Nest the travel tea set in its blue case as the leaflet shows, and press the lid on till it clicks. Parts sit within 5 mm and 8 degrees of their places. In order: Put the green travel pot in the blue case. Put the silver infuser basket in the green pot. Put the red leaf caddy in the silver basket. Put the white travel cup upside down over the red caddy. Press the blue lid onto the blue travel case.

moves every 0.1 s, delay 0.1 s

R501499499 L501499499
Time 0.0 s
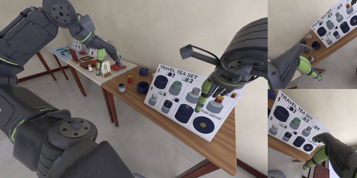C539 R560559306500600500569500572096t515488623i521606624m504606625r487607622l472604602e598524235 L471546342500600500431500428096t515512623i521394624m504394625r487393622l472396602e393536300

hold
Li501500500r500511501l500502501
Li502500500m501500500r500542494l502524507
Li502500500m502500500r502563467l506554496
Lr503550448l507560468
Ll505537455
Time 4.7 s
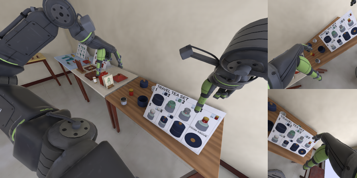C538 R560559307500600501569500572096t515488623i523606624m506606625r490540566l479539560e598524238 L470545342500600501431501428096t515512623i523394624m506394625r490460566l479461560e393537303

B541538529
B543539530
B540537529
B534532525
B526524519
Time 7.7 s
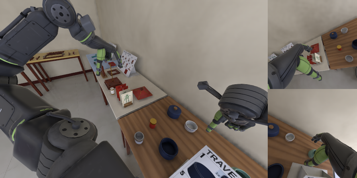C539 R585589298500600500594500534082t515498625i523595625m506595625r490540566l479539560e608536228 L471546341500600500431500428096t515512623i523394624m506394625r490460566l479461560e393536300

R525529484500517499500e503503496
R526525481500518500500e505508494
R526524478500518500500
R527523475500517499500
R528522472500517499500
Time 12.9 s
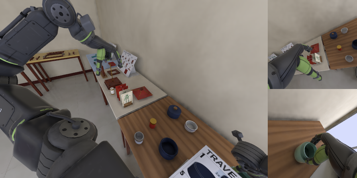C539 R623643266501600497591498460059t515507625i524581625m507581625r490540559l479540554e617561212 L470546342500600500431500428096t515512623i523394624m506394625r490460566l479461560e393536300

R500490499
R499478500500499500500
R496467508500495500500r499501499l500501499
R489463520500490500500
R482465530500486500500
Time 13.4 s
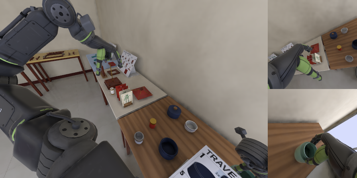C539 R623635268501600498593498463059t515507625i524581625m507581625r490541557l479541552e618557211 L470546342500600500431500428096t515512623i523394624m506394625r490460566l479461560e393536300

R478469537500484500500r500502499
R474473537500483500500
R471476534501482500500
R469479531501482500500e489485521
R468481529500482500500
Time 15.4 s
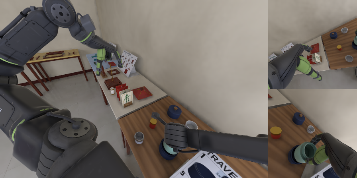C539 R551622299503600499582498558059t515507625i524581625m507581625r490543556l478541551e593549250 L471546341500600500431500428096t515512623i523394624m506394625r490460566l479461560e394536300

hold
hold
R500501499
R500503499
R499504499
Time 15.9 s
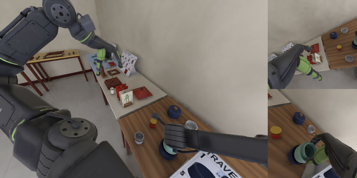C539 R551624299503600499582498557059t515507625i524581625m507581625r490543556l478541551e593549251 L471546341500600500431500428096t515512623i523394624m506394625r490460566l479461560e393536300

R498504500
R499506499
R500508499
R501513499
R501518499
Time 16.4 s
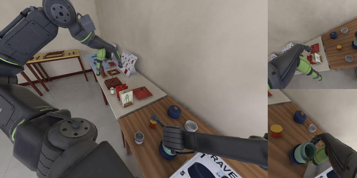C539 R551627299503600499582498558059t515507625i524581625m507581625r490543556l478541551e592552252 L471546341500600500431500428096t515512623i523394624m506394625r490460566l479461560e393536300

R501520499
R500519499e500521500
R500519498e500527499
R500518498e501522498
R500513499501500500500e497513501
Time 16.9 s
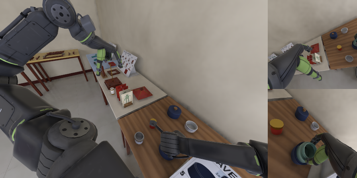C539 R551639299503600499582498558059t515507625i524581625m507581625r490543556l478541551e592562252 L471546341500600500431500428096t515512623i523394624m506394625r490460566l479461560e393536300

R500506499
hold
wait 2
Rt501517499i499491499m500491499
Rt500506500i500497500m500497500
Rt500499500i500501500m500501500
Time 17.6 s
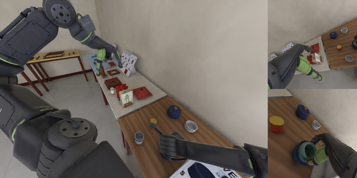C539 R551643299503600500582498558060t515507625i524581625m507581625r490543556l478541551e592565252 L471546341500600500431500428096t515512623i523394624m506394625r490460566l479461560e393536300

R500497498t500497500i500503500m500503500
R499485498t500495500i500505500m500505500
R497473499500498500500t500489500i500515500m500515500r500499502l500500503
R490472502500491500500t500493500i500512500m500512500r500498506l500499503
R482478505500485500500t500498500i500506500r500499504l501498506
R477485507500483500500m500501500e495497504
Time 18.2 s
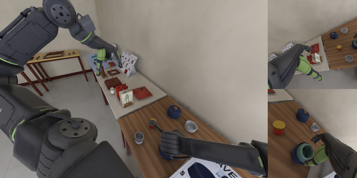C539 R549634300503600500578498562084t515496625i524595626m507595626r490542559l478541553e592559252 L471546341500600500431500428096t515512623i523394624m506394625r490460566l479461560e393536300

R476492508500482500500r500500502l500500503e498509502
R477495508500481501500l500500502e498513501
R478496507500482501500r500500502l500500502e498513501
R479497506501482500500r500500502e497515501
R480498506501482500500r500500502e498515500
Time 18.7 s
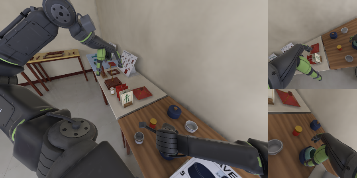C539 R536629304502600500553499585083t515498625i524595626m507596626r490541563l478539558e591562253 L471546341500600500431500428096t515512623i523394624m506394625r490460566l479461560e393536300

R480498506500482501500r500500502e499515499
R480499505500482500500e497515500
R480500505501482500500r500499501e496516500
R479500507501482501500r500499501e495518500
R478502507500482501500e493518501
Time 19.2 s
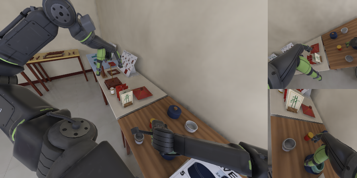C539 R524629308502600501520498598083t515498625i524595626m507596626r490541565l478539559e589570253 L471546341500600500431500428096t515512623i523394624m506394625r490460566l479461560e393536300

R478504507500482500500e491518502
R477506507501482500500e489519502
R476509506501482501500e488521501
R480514505500484501500e488524499
R485519504500487500500e489525497
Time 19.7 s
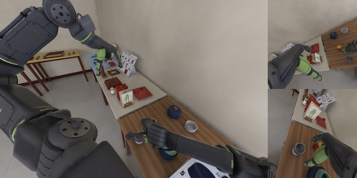C539 R512632312501600502485498599083t515498625i524595626m507596626r490540566l478539559e585581253 L471546341500600500431500428096t515512623i523394624m506394625r490460566l479461560e393536300

R491521501501492500500e490527494
R496521498e492528491
R501499499500500500500
hold
hold
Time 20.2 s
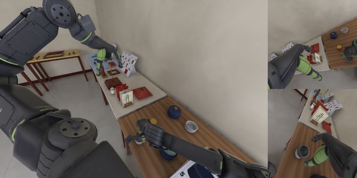C539 R508638314502600503474498596083t515498625i524595626m507596626r490540566l478539559e583587252 L471546341500600500431500428096t515512623i523394624m506394625r490460566l479461560e394536300

hold
hold
R501499500500500500500
Re499494503
Re500491504
R501500500e500489505
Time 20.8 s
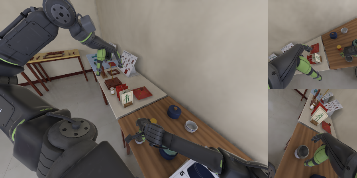C539 R508637315503600503473498596083t515498625i524595626m507596626r490540566l478539559e583586253 L471546341500600500431500428096t515512623i523394624m506394625r490460566l479461560e394536300

Re500493503
hold
hold
hold
hold
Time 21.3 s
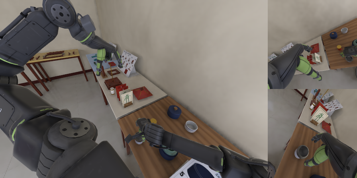C539 R508637315502600503473498596083t515498625i524595626m507596626r490540566l478539559e583583254 L471546341500600500431500428096t515512623i523394624m506394625r490460566l479461560e393536300

R500495499e498496501 L501495499e500497500
R500488499e498488501 L501487499e500489500
R500481499e499481501 L501480499e500482500
R501479499e499480501 L501479498e499481499
R501482499e498483501 L501482498e499484499
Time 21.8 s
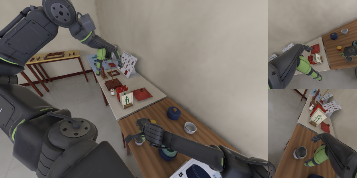C539 R508637315502600503473498596083t515498625i524595626m507596626r490540566l478539559e583584254 L471546341500600500431500428096t515512623i523394624m506394625r490460566l479461560e394537300

R500490499e498491501 L500489499e499491500
L500496499
hold
hold
hold
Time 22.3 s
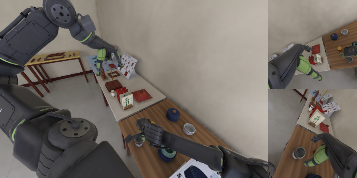C539 R508637315502600503473498596083t515498625i524595626m507596626r490540566l478539559e582583254 L471546341500600500431500428096t515512623i523394624m506394625r490460566l479461560e393536300

R501496498 L502500498t500499500i500501500m500501500
R501485499500501500500e499504499 L507510499500503500500t500488501i500515501m500512500
R502473499500502500500e499502500 L514522500500505500500
R503462497500503500500e502489503 L519531500500508500500t500488501i501507500m500512500
R505453495500503500500e506472506 L523536500501511500500t500496500i501503500m500505500
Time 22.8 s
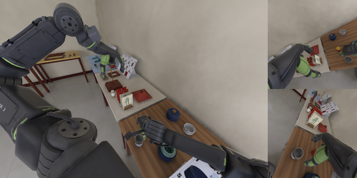C539 R509629315502600503475498597083t515498625i524595626m507596626r490540566l478539559e583584254 L475553342500600500427500432079t515501624i523408625m506405625r490460566l479461560e394538302

R510449493500503500500e509463505 L526539500501512500500t500496500i500503500m500501500
R515451491500504500500e514453501 L526541499501513500500t500486500i499509500m500506499r500500498l500500498
R521455486500505500500e519452494 L527542497501515499500t500494500i500502500m500503500r500500499l500500499
R526459481500505500500e521464487 L526543494500515499500t500502500i500497500m500501500r500500501l501500500
R530466478500505500500 L525543492500515499500t500507500r500500501
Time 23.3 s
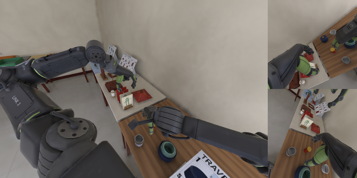C539 R517603310502600503483497599083t515498625i524595626m507596626r490540566l478539559e590563253 L489576342500600501412500453062t515490625i523413625m506412625r490460565l478461559e396544308

R535474477499505500500 L523543491501516499500i500498500l500500501
R539481475499505500500 L520544489501516500500
R542488473499505500500 L518545486501516500500
R544493473500505500500 L516544483501516499500
R545496474500505500500e527510458 L514543481501515499500
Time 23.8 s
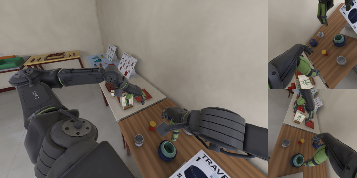C539 R537592297502600503493497600083t515498625i524595626m507596626r490540566l478539559e605554238 L500601337501600501402501482071t515496625i524410625m506410625r490460566l478461560e402549317

R545498473499505501500 L511543477500515499500
R544499473499506500500 L509543474500515500500
R543499473500506500500 L506543473501514500500
R543500473500505500500 L504541473501513499500
R544500473500505500500 L504541474500512499500
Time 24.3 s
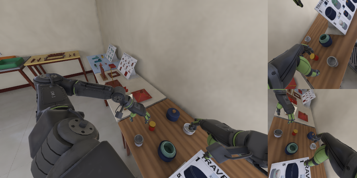C539 R562592283502600503503497600083t515498625i524595626m507596626r490540566l478539559e618559211 L505626324502600501400502510071t515496625i524410625m506410625r490460566l478461560e407558325

R544500472499505500500 L504540477500511500500
R544499472499505500500 L502537481501507500500
R544499472500504500500 L501534485501504500500
R544499473500504500500 L500528491
R543499474500504500500 L499521496
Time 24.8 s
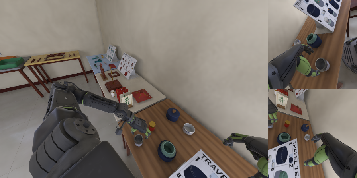C539 R584592270502600502511498599083t515498625i524595626m507596626r490540566l478539559e619560180 L507645314502600501403502524071t515496625i524410625m506410625r490460566l478461560e413570328

R538498477500504500500 L499511499
R533499480500503500500 L500503500
R526499484500502500500
R520499488
R510499494
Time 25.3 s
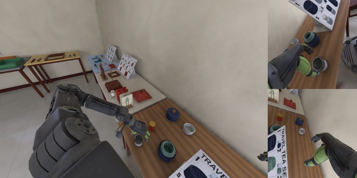C539 R604592259501600502517497598083t515498625i524595626m507596626r490540566l478539559e614560161 L507652314502600501403502524071t515496625i524410625m506410625r490460566l478461560e414574329

R503499498
hold
hold
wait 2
R498499499 L499498499
hold
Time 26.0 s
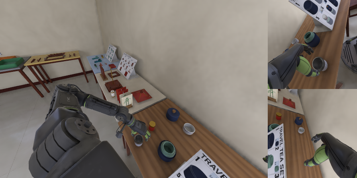C539 R607592257501600502518498598083t515498625i524595626m507596626r490540566l478539559e613560159 L507652314502600502403502524071t515496625i524410625m506410625r490460566l478461560e414574329

L499498499
hold
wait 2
L498508500
L497517500500500499500
L497518500
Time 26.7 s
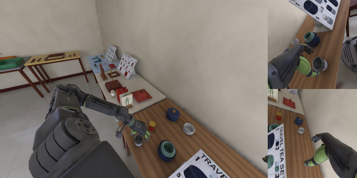C539 R607592258501600502518498598083t515498625i524595626m507596626r490540566l478539559e613560159 L507653314502600502403502524071t515496625i524410625m506410625r490460566l478461560e414574329

L499513501
L500507500
R499499499500501500500
hold
hold
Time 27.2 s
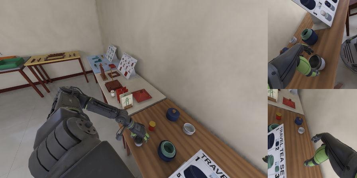C539 R607592257501600502518498598083t515498625i524595626m507596626r490540566l478539559e613560159 L506659314503600501403503524071t515496625i524410625m506410625r490460566l478461560e415577329

Lt500496500i500505500m500505500
hold
Lt500496500i500505500m500505500
Lt500496500i500505500m501505500
Lt500496500i500505500m501505500
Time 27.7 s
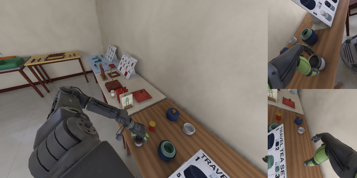C539 R606592257501600502518498598083t515498625i524595626m507596626r490540566l478539559e613560159 L506659314503600501403503524062t515492625i524415625m506416625r490460566l478461560e415577329

Lt500496500i500505500m500505500
Lt500496500i500505500m500505500
Lt500501500i500505500m499500500
Li500505500m500499500
L499499499t500498500i500501500m500501500
Lt500491499i500503499m500505499r500500498l501500499
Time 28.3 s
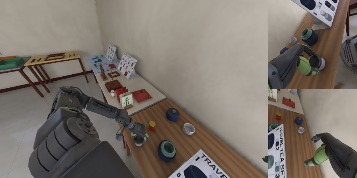C539 R606592258501600502518498598083t515498625i524595626m507596626r490540566l478539559e613560159 L506659314503600501403503524054t515490625i524422626m506420625r490460566l478461560e415577329

Lt501489499r500500497l501500497
Lt501489499i500505499m500506499r500500497
L500498499t501489500i499506500m500507499r500500497l500500497
Lt501488499i499507499m500508498r500500497
Lt501486498i499508499m500509498r500500497l500500498
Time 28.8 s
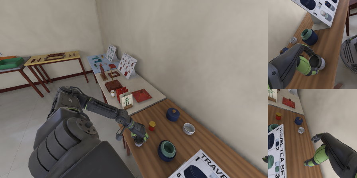C539 R606592257501600502518498598083t515498625i524595626m507596626r490540566l478539559e613560159 L506659314503600501403503524050t515488624i524424625m506421625r490460562l479461556e415577329

L499498500t501484498r500500497l501499498
hold
L500496499t501482498i499508499m500509498r500499498l500499498
L501486498
L502474499
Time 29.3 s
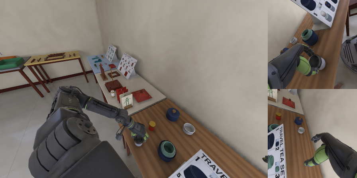C539 R607592257501600502518498598083t515498625i524595626m507596626r490540566l478539559e613560159 L506657314503600501403503524050t515488624i524424625m506422625r491459558l479460553e415576329

L508464497t501483498m500510498r499499498l500499498
L515459494
L521458492
L526460491r500498499e518506511
L531464489
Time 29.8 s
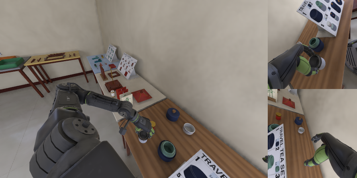C539 R607592258501600502518498598083t515498625i524595626m507596626r490540566l478539559e613560159 L514637312503600502403503524050t515488624i524424625m506422626r490458556l478459551e416573330

L535469487
L539476486
L542484485
L543493484500500500500
L542501484
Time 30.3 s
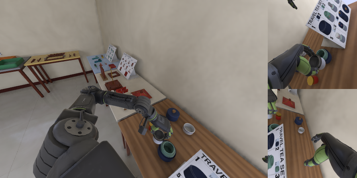C539 R606592257501600502518498598083t515498625i524595626m507596626r490540566l478539559e613560159 L535625305503600501403502524050t515488624i524424625m506422626r490457556l478459551e437584338

L537508486
L528515488
L515517492
L503517496
L499510499
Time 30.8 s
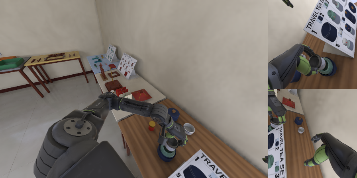C539 R606592257501600502518498598083t515498625i524595626m507596626r490540566l478539559e612560159 L550632299502600501403502524050t515488624i524424625m506422626r490457556l478459551e458595337

L498503500
hold
hold
L498501499501500500500
L498503499502500500500
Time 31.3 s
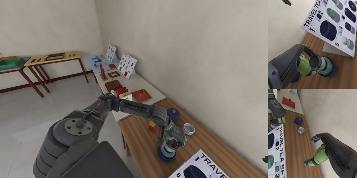C539 R606592257501600502518498598083t515498625i524595626m507596626r490540566l478539559e613560159 L551634299503600501403502524050t515488624i524424625m506422626r490457556l478459551e458596337

L497503498503500499500
L497503499
L497505500
L498508500501500500500
R499499500 L499511500
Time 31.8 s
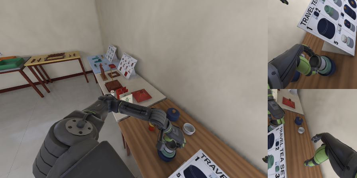C539 R606592257501600502518498598083t515498625i524595626m507596626r490540566l478539559e613560159 L550637299503600505403502524050t515488624i524424625m506422626r490457556l478459551e457597336

L499513500
L499515500
L498515500
L498515500
L499515500
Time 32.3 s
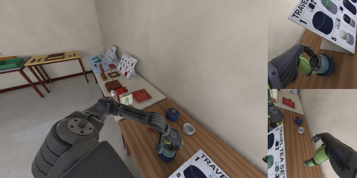C539 R606592257501600502518498598083t515498625i524595626m507596626r490540566l478539559e613560159 L550644299503600505403502524050t515488624i524424625m506422626r490457556l478459551e455600334

L499511499
L498506500
hold
hold
hold
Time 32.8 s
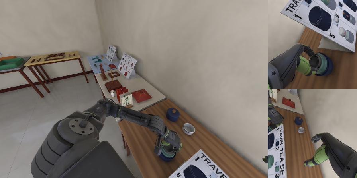C539 R606592257501600502518498598083t515498625i524595626m507596626r490540566l478539559e613560159 L550649299504600505403502524050t515488624i524424625m506422626r490457556l478459551e454602333

L499500500t501491500i500504500m500505499
L499499500t500501500i500501500m500501500
Lt500502500i500498500m500498500
L499496500t500504500i500496500m500495500
L499486500t500509500i500487500m500488500r500501502l500501501e503492506
L498475502500499500500i500487500r500503503l501503503
L494471513499495500500t500504500i500492500r500501505l500502505
L489472526499491500500r500501503
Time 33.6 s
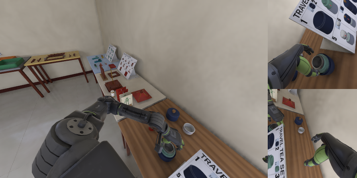C539 R606592257501600502518498598083t515498625i524595626m507596626r490540566l478539559e613560159 L549642300503600505403502523072t515497624i524411626m506410626r490459558l479461553e455599335

L484481537499487500500r500500502l500500502
L483490543499484499500r500501505l501500502
L483496546498484500500
L484499546499484500500l501500502
L484505544499484500500l500500502
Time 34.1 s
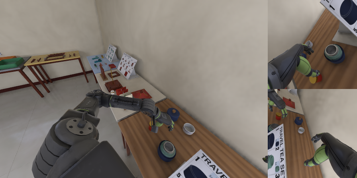C539 R606592257501600502518498598083t515498625i524595626m507596626r490540566l478539559e613560159 L541635322502600503400502496072t515497624i524410626m506410626r490460565l479461557e443590337

L484511541499485500500r500500501
L487518532500488500500
L491525521500491500500l500500501
L495525511500495500500
L498520503
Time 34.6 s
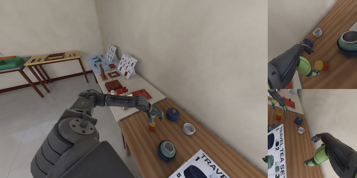C539 R606592257501600502518498598083t515498625i524595626m507596626r490540566l478539559e613560159 L534644339502600502404502473072t515497625i524410626m506410626r490460566l478461559e434589335

L499511500
L499503499
hold
hold
L497503500t500496500i500504500m500505500
L496507501
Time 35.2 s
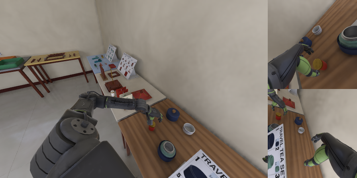C539 R606592257501600502518498598083t515498625i524595626m507596626r490540566l478539559e613560159 L534649340501600502404502473072t515497625i524410626m506410626r490460566l478461560e434591334

L496513501t500496500i500504500
L497516501i499500500m500501499
L498514500t501493500i499503500m500504499r500500498l501499499
L499510500t500498500i500501500m500502500r500500499l501500500
L499505499t500492500i500504500m500504500r500500498l500500499
